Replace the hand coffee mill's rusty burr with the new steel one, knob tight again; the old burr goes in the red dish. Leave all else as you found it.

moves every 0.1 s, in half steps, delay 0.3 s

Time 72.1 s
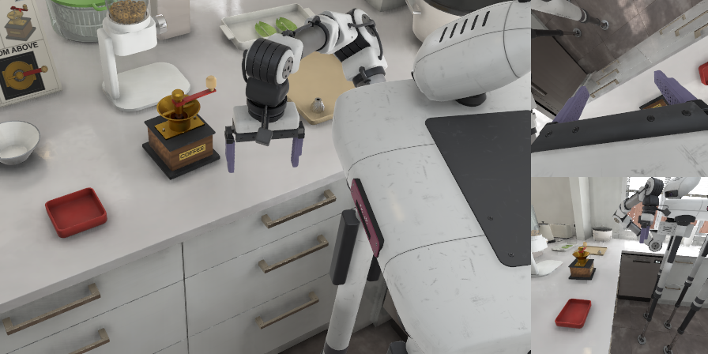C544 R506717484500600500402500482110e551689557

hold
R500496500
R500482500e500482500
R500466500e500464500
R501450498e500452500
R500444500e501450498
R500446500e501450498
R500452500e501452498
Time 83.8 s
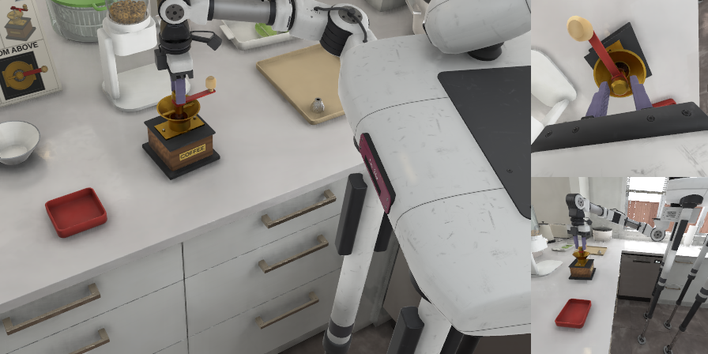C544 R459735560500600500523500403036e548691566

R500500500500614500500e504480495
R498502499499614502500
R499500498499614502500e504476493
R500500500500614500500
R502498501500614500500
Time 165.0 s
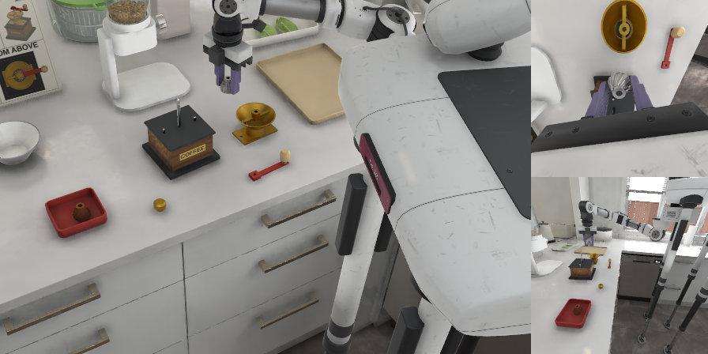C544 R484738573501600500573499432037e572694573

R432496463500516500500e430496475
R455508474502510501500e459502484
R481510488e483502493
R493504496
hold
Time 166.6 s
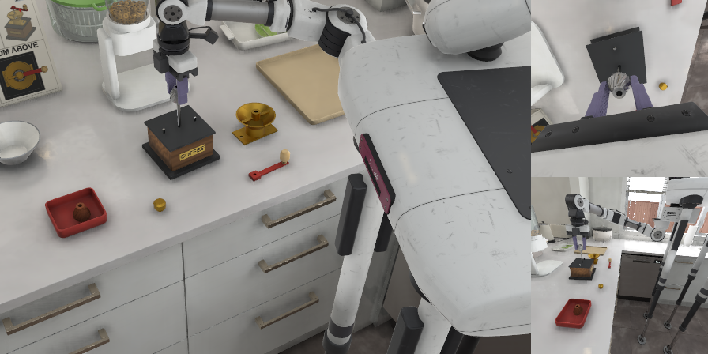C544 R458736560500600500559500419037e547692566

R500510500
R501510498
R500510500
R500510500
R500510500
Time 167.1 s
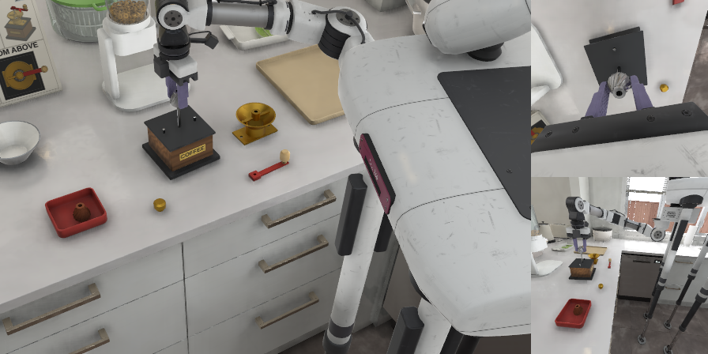C544 R458739560501600500559500419037e547693566

hold
hold
hold
R500514500
R500530500e503508503
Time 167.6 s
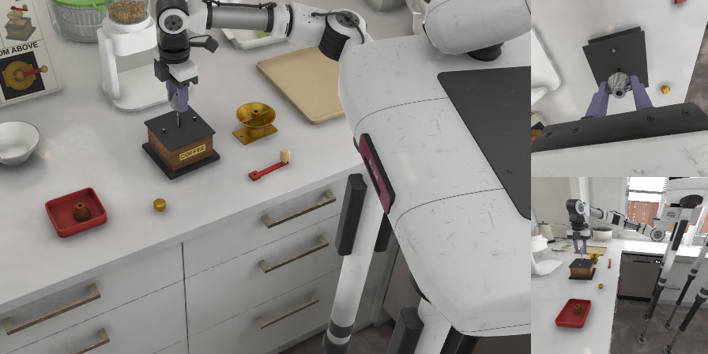C544 R458741560500600500559500419037e547695567

R502546501
R504550501
R502548501
R502542499498500499500
R501530498
R501522498
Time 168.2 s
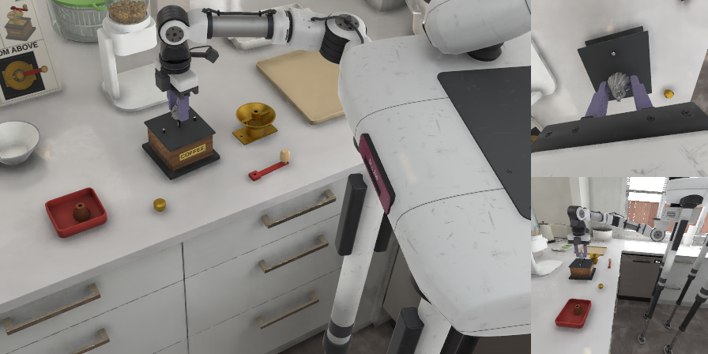C544 R459749560500600501559500419037e548698568

R501510498
R501504498
hold
hold
R501500498500500500514
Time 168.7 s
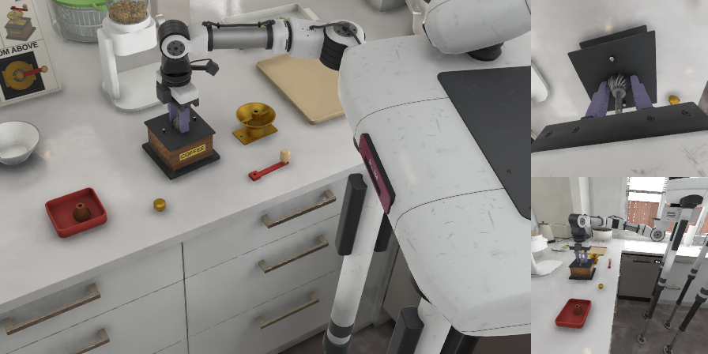C544 R458756560500600500559500419037e548702569

R501500498500500500512
hold
hold
hold
hold
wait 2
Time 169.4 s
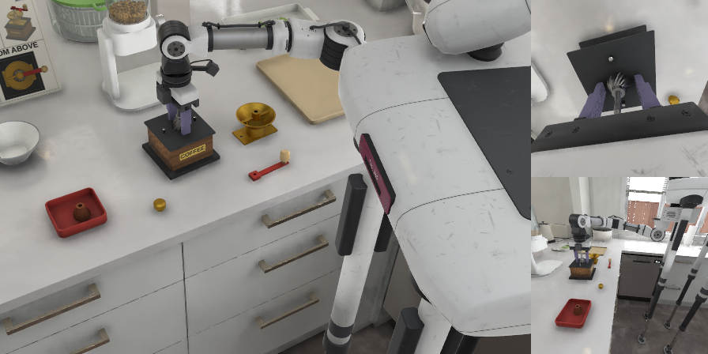C544 R459756560500600500559500419049e548702569

R500476500e499484498
R500448500e497470495
R498412499e493456490
R502396501500500500490e498446487
R518402509
R541424522
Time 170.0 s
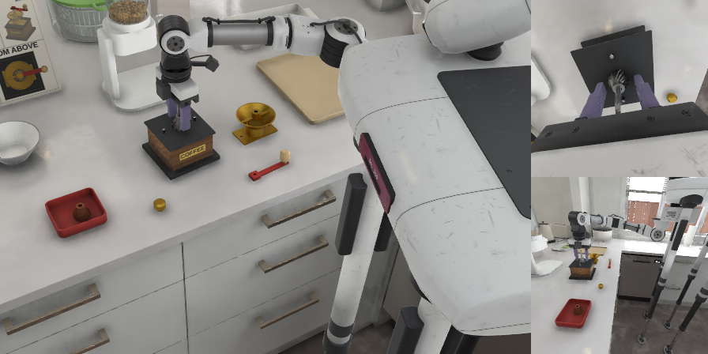C544 R459751560500600500558500419049e548699568

R568472539
R587516550e587510530
R595546553e597522530
R594556548e599526525
R593560546e596532520
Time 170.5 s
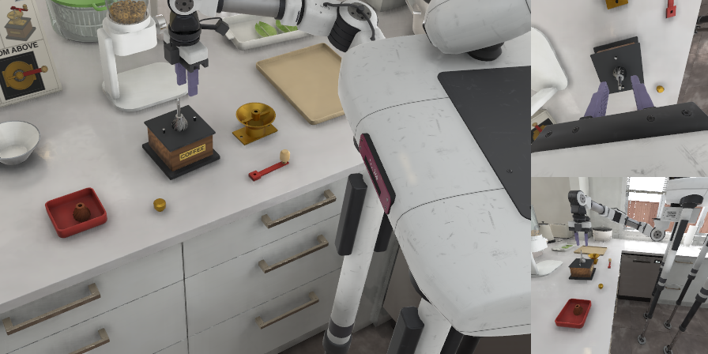C544 R466732564500600500559500419039e555690568

R593564546e596532513
R591562545
R586560540
R562554529
R536548519
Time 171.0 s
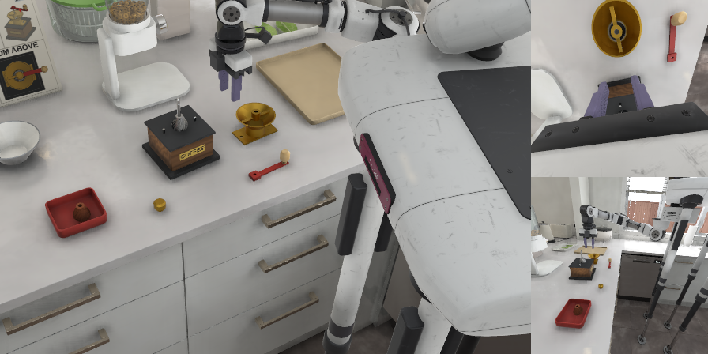C544 R490745577500600500559500419039e580697575

R514530510
R505512504
R502500501500498500500
hold
hold
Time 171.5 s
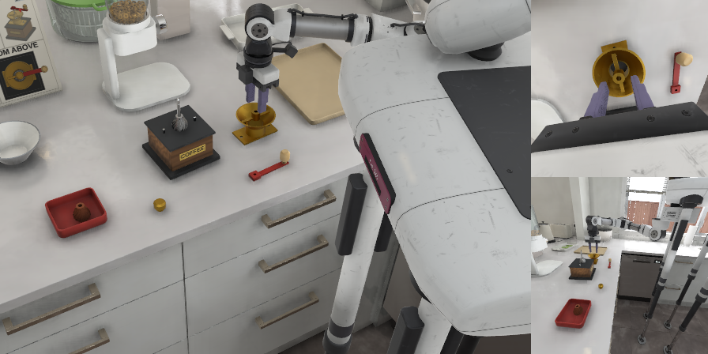C544 R504758584500600500559500419039e593705575

R498516499e500500500
R498530499
R499538502
R499534502
R499522502
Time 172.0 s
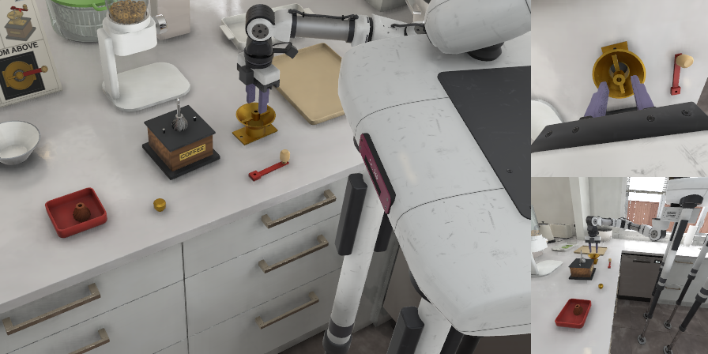C544 R504759584500600500559500419039e594705575

hold
hold
hold
R500500500500500500461
hold
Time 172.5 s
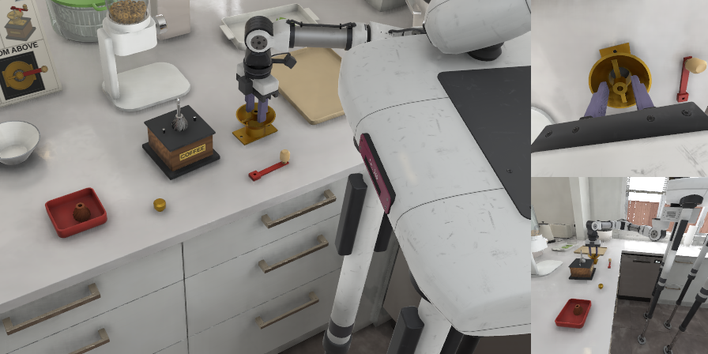C544 R503766584500600500559500419039e593708575

hold
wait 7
R500478500
R496454499
R486426492e484456497
R470408481
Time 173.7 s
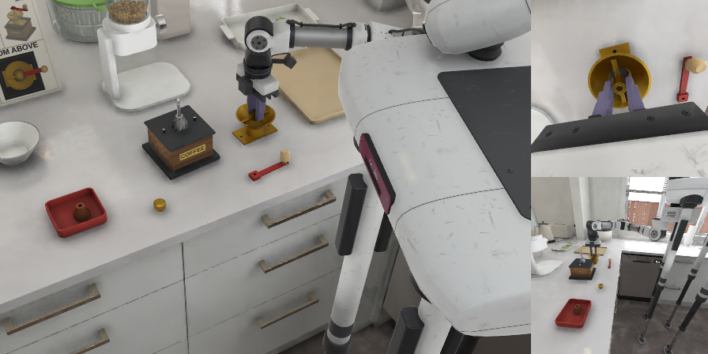C544 R503766584500600500559500419022e593708575

R452404471
R439412468
R430416467e429454492
R430414467e425450486
R432412463e426452483
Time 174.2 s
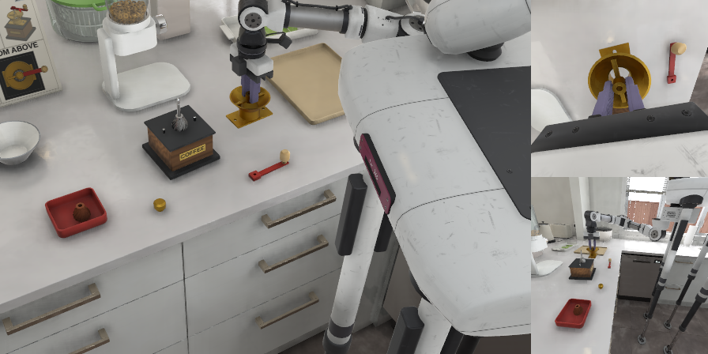C544 R498748581500600500559500419022e588699575

R432416461e425456478
R428428460e422462475
R422446459e417470472
R417466457e415484471
R418484459e417490470
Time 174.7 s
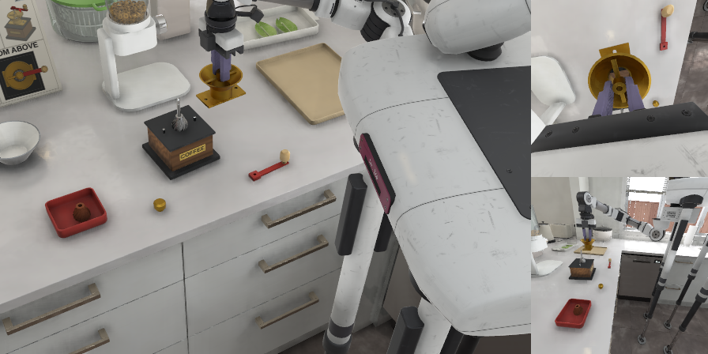C544 R481727571500600500559500419022e569688571

R434500468e436498475
R458510481
R479508492
hold
hold
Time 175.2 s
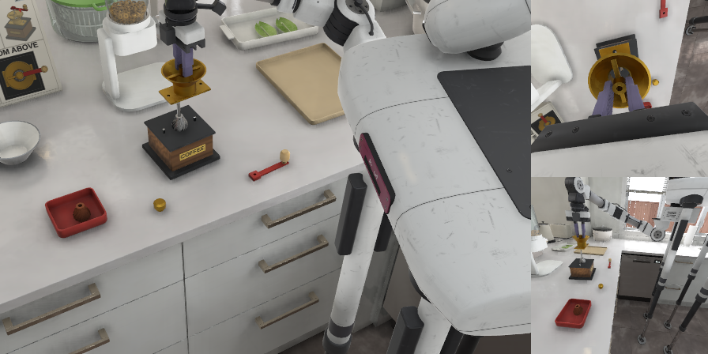C544 R460720561500600500559500419022e547684563

hold
R502514499
R502530499
R502542501
R502544501
R502542499e506516508
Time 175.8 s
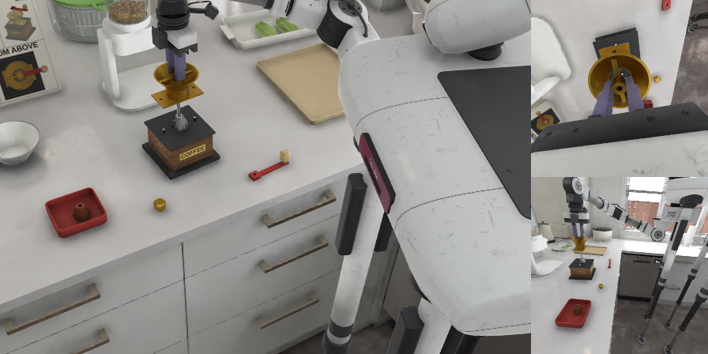C544 R458721560500600500559500419022e546685563

R501534498e505510506
R500518500
hold
hold
hold
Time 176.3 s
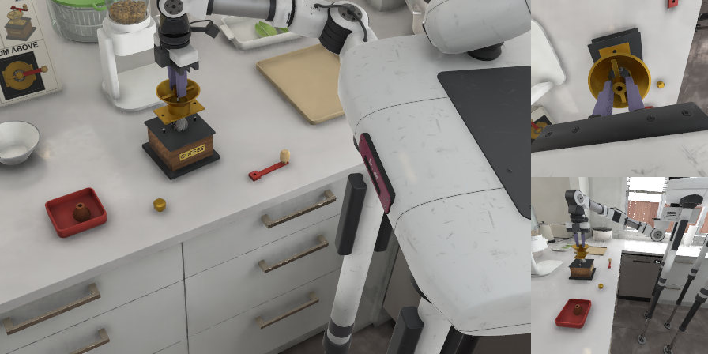C544 R459733560500600500559500419022e548690566

R501500498
R501504498
R500508500
R500510500
R500510500
R500510500
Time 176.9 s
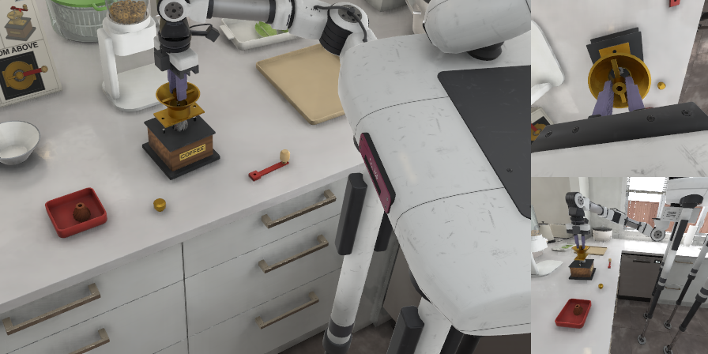C544 R459734560500600500559500419022e548690566

R502510501
R500510500
R500510500
R500508500
R500508500
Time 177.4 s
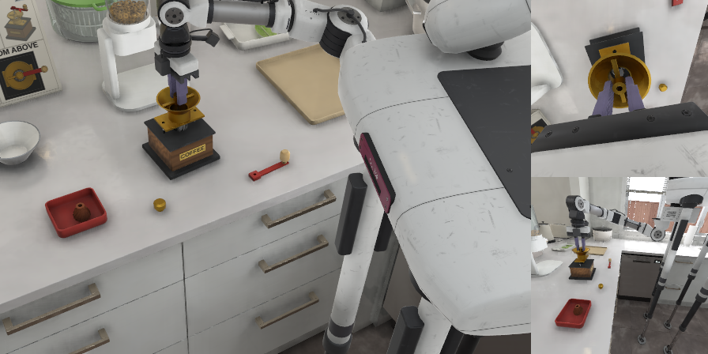C544 R459737560500600500559500419022e548692566

R500508500
R500510500
R501510498
R502510499
R502508501
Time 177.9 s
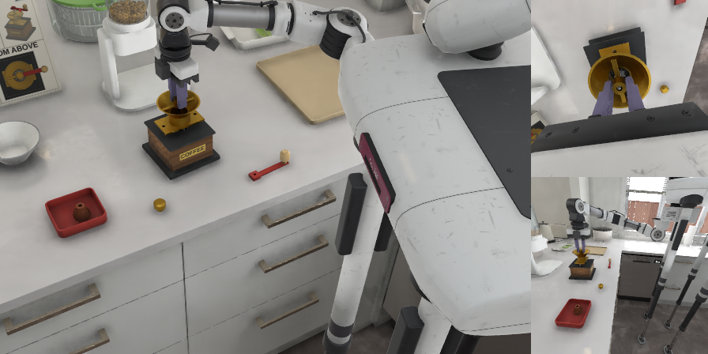C544 R459740560500600500559500419022e548694567

R501508502
R500508500
R500506500
hold
hold
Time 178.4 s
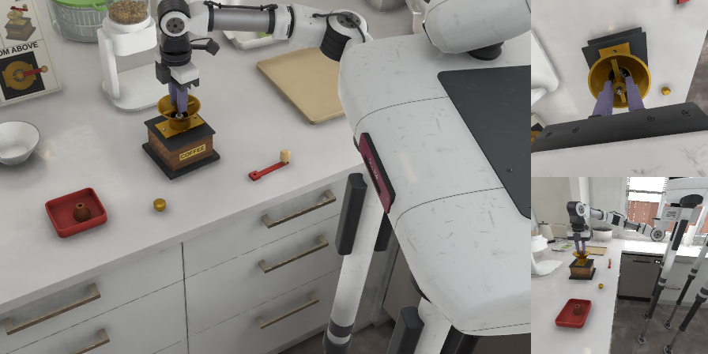C544 R459743560500600500559500419022e548695567

R500500500500500500515
R500500500500500500512
hold
hold
hold
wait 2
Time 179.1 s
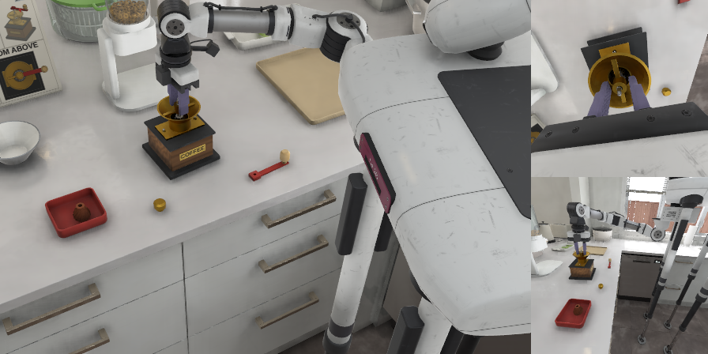C544 R459744560500600500559500419034e548696567

hold
R500478500e499482496
R502456499500500500504e502468492
R515436490
R537436480
R566466467
R591504458
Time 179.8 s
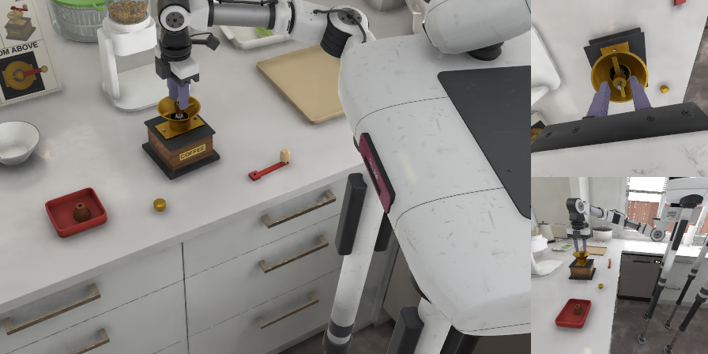C544 R459738560500600500559500419034e548693567

R600534456e590508526
R597550462e589512522
R585568466
R575584470
R570590475
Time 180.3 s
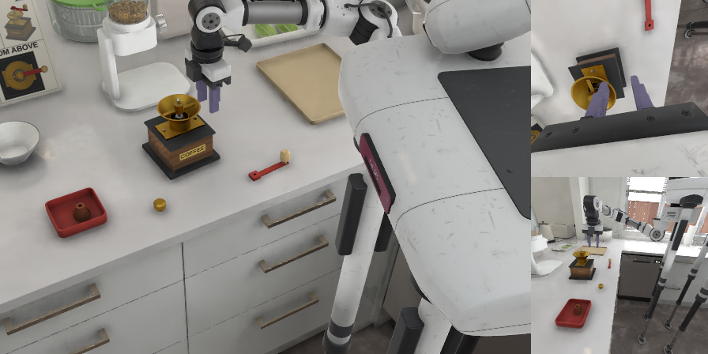C544 R479736551500600501559501419038e564690571

R566592475e555540510
R561594476e550538506
R554596478e543540504
R538582484
R519558491
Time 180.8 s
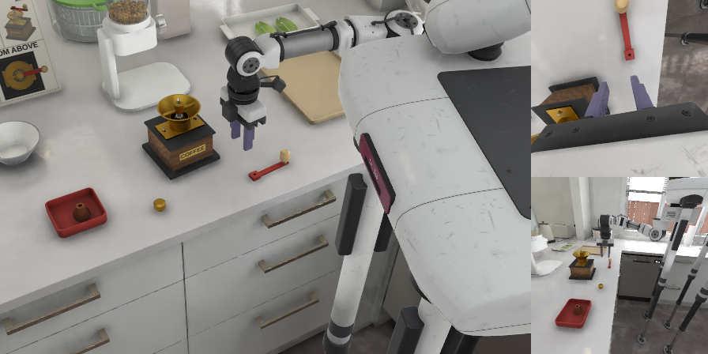C544 R497757544500600500559500419038e581699575

R507530498
hold
hold
hold
R499512502
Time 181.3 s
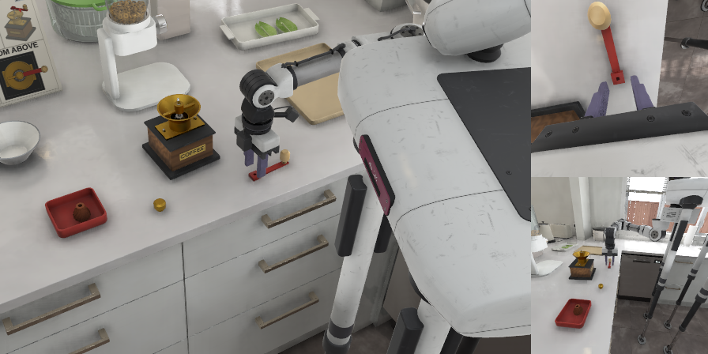C544 R504773542500600500559500419038e587707576

R499524502
R498530501
R498528499
R500518500
hold
hold
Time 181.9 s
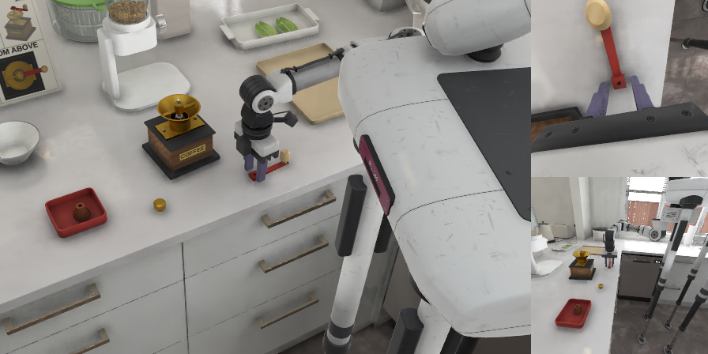C544 R504777542500600500559500419038e587709576

hold
R500500500500498500462
hold
R500500500500500500500
hold
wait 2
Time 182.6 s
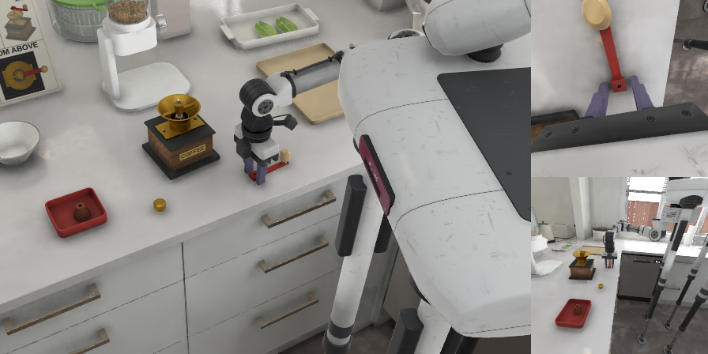C544 R504779542500600500560500420038e587711576

hold
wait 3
R498480499
R498456499e499470498
R498426501
R498406501
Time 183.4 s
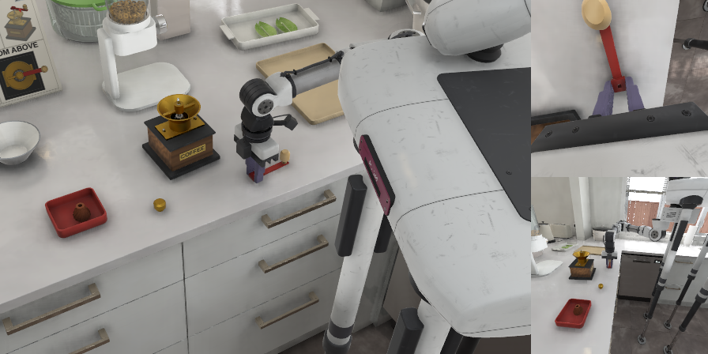C544 R504779542500600500560500420021e587711576

R496392501
R491390502e492446493
R484392506e484442491
R474400511e476448491
R453416518e457458490
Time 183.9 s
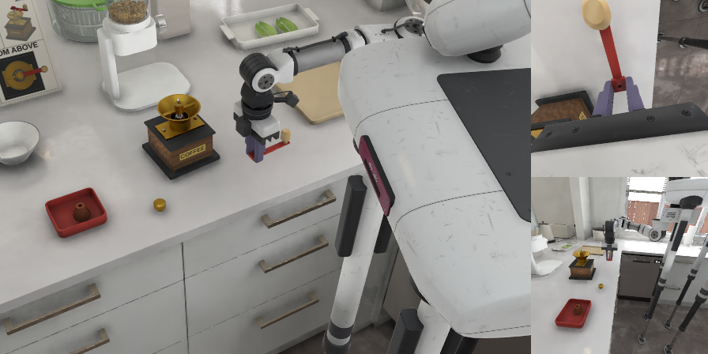C544 R503760542500600500560500420021e587701575

R434430525
R418454530
R408472538500502500500
R402486542e415494486
R400492544e414496481
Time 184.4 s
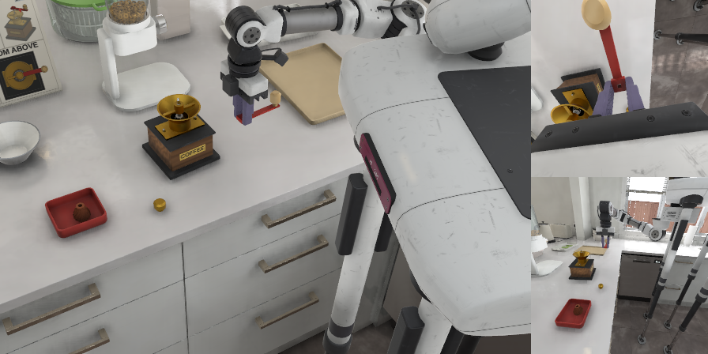C544 R494736546500600500560499420021e579689573

R404496543e414500479
R411502541e419508478
R433512530e440510483
R455518518e464508487
R478514510e481506494
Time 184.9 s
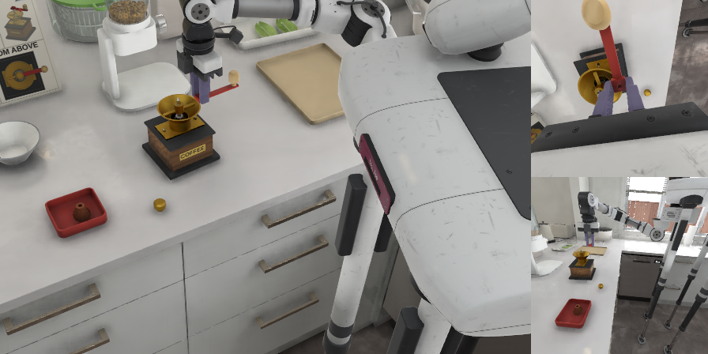C544 R470731555501600499559498419021e557688569

hold
hold
hold
R500502500
R498508501
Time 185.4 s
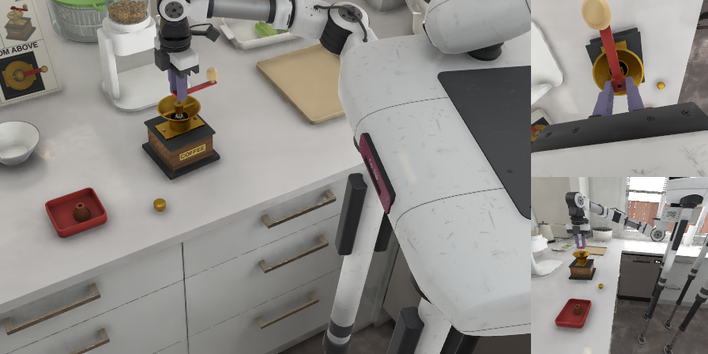C544 R459734560500600499559499419021e548690566

R495510503
R497510503
R500508500
R502508501
R500510500
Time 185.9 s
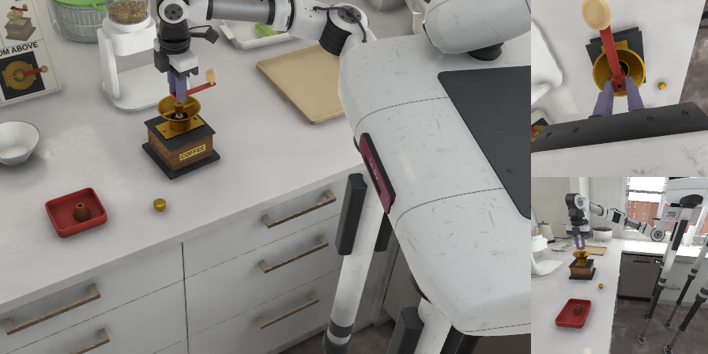C544 R458736560500600499559499419021e547691566

R499510502
R498512499
R500510500
R501512498
R501510498
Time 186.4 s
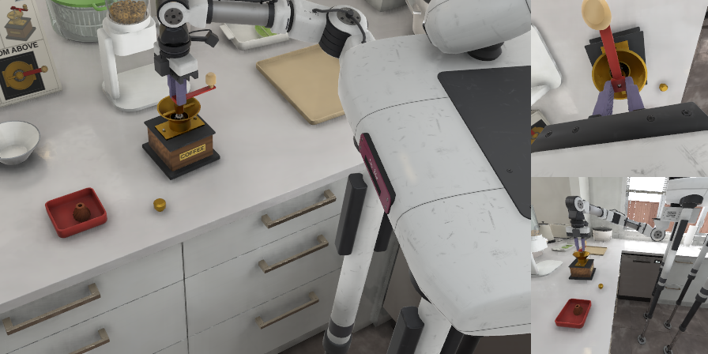C544 R458738560500600499559499419021e548692566

hold
hold
R500504500500500500515
R500504500500500500512
hold
hold
